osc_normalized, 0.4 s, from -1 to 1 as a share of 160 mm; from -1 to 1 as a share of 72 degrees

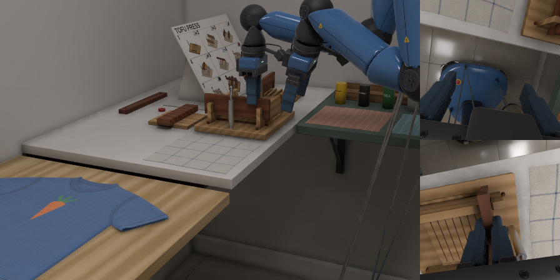R 484 -67 101, -1 1 -100, -1 100 1, 11. L 318 78 155, 26 -14 -96, 3 -99 16, 94. Base. Camera -119 1388 506, 43 -85 -32, -89 -45 -1

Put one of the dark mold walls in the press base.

[0.004, 0.001, -0.129, 0.000, 0.000, 0.000, 1.00, 0.000, 0.000, 0.000, 0.000, 0.000, 0.000, -1.00, 0.000, 0.000, 0.000]
